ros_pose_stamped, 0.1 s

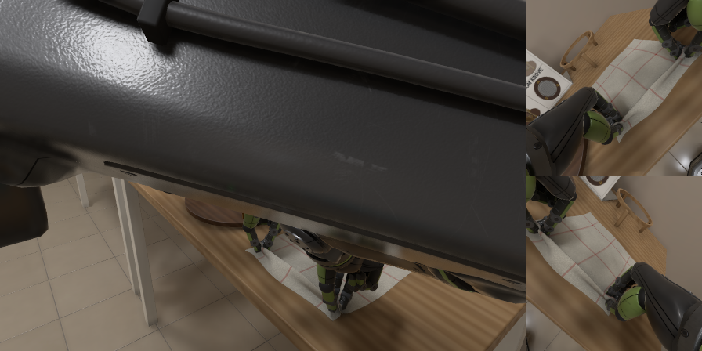R 439 -129 14, 0 0 -100, 97 25 0, 0, tips 16 33 123, 23 45 124, 6 44 124, -10 40 59, -21 40 53. L 433 60 14, -2 0 -100, -97 24 1, 0, tips 15 -33 124, 23 -46 124, 6 -45 124, -10 -40 59, -21 -40 54. Base. Camera 100 -415 395, 53 76 -38, 82 -57 -1
right_pose: {position: {x: 0.4390, y: -0.1288, z: 0.0138}, orientation: {x: 0.613, y: 0.790, z: 0.000, w: 0.003}}
right_gripper: {position: 0.0000}
right_thumb: {thumb_x: 0.0156, thumb_y: 0.0325, thumb_z: 0.1233}
right_index: {index_x: 0.0229, index_y: 0.0450, index_z: 0.1237}
right_middle: {middle_x: 0.0057, middle_y: 0.0437, middle_z: 0.1240}
right_ring: {ring_x: -0.0099, ring_y: 0.0401, ring_z: 0.0590}
right_little: {little_x: -0.0212, little_y: 0.0398, little_z: 0.0531}
left_pose: {position: {x: 0.4333, y: 0.0597, z: 0.0141}, orientation: {x: 0.617, y: -0.787, z: -0.003, w: 0.007}}
left_gripper: {position: 0.0000}
left_thumb: {thumb_x: 0.0154, thumb_y: -0.0329, thumb_z: 0.1239}
left_index: {index_x: 0.0228, index_y: -0.0463, index_z: 0.1244}
left_middle: {middle_x: 0.0055, middle_y: -0.0447, middle_z: 0.1243}
left_ring: {ring_x: -0.0097, ring_y: -0.0403, ring_z: 0.0594}
left_little: {little_x: -0.0212, little_y: -0.0402, little_z: 0.0541}
base: {forward: 0.0000, left: 0.0000, turn_left: 0.000}

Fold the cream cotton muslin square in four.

right_pose: {position: {x: 0.4387, y: -0.1293, z: 0.0136}, orientation: {x: 0.613, y: 0.790, z: -0.001, w: 0.003}}
right_thumb: {thumb_x: 0.0166, thumb_y: 0.0463, thumb_z: 0.1193}
right_index: {index_x: 0.0211, index_y: 0.0390, index_z: 0.1217}
right_middle: {middle_x: 0.0054, middle_y: 0.0387, middle_z: 0.1211}
right_ring: {ring_x: -0.0100, ring_y: 0.0408, ring_z: 0.0576}
right_little: {little_x: -0.0211, little_y: 0.0404, little_z: 0.0518}
left_pose: {position: {x: 0.4336, y: 0.0600, z: 0.0139}, orientation: {x: 0.617, y: -0.787, z: -0.003, w: 0.006}}
left_thumb: {thumb_x: 0.0164, thumb_y: -0.0489, thumb_z: 0.1189}
left_index: {index_x: 0.0207, index_y: -0.0392, index_z: 0.1213}
left_middle: {middle_x: 0.0050, middle_y: -0.0389, middle_z: 0.1211}
left_ring: {ring_x: -0.0097, ring_y: -0.0413, ring_z: 0.0571}
left_little: {little_x: -0.0211, little_y: -0.0410, little_z: 0.0528}
base: {forward: 0.0001, left: 0.0000, turn_left: 0.000}
